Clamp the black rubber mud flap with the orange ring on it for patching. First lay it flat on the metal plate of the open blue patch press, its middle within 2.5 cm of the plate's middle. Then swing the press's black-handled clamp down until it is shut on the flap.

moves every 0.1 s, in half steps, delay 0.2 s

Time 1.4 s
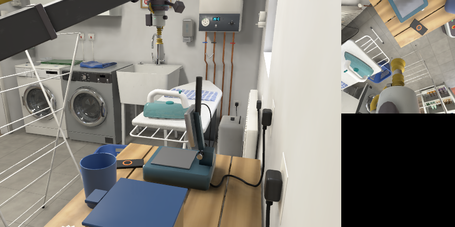C518 R493517478502600500443501418040e474477463

hold
R491514495503506497500
R481538489510518491500
R465566479517532483500
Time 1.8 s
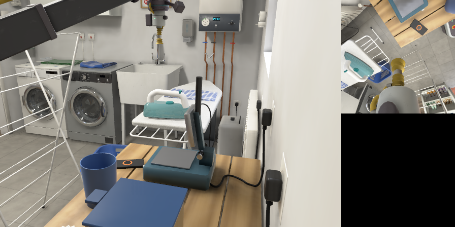C518 R493517478502600500443502418040e473477463

R453586472525542477500
R448600468530546477500
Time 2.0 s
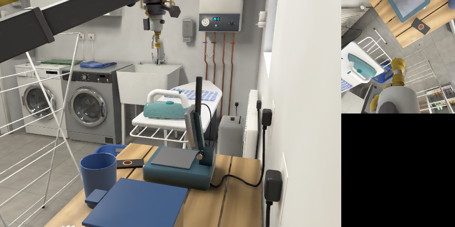C518 R490522477506600504437507423040e471480461

R447602465534548478500
R448604468536548484500
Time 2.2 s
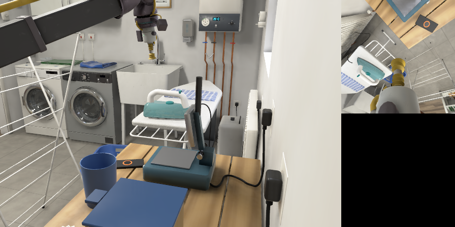C518 R486530474515598511427519434040e463488455

R448606468535548487500
R453608472529546496500
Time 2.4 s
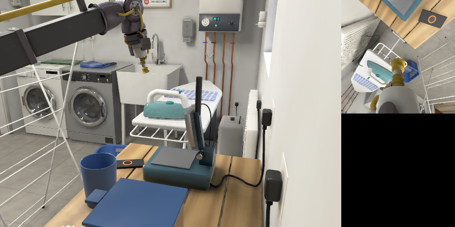C518 R481541471524595519420530449040e453499448

R458610476522546504500
R465614480512546515500
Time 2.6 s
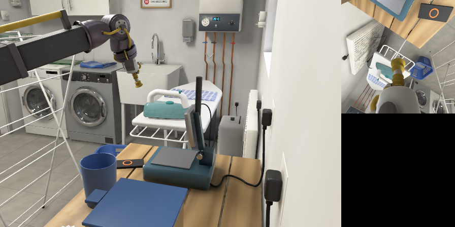C518 R475551468531592525414538466040e444510441

R472616483502546524500
R478616485493548531500
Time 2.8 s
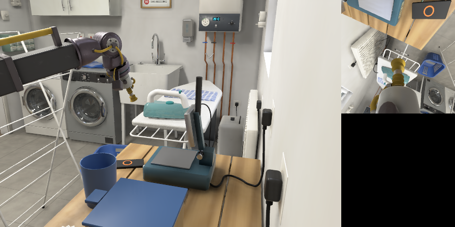C518 R471562465533591527409538483040e438520437

R480618486487548534500
R483610489484546530500
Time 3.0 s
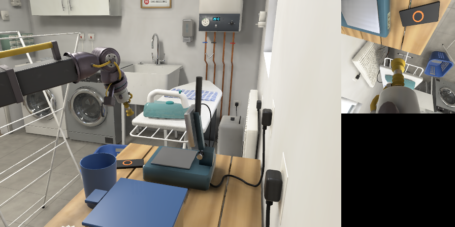C518 R469573464529593522405530498040e436529437

R484598492486540527500
R488576493486532520500
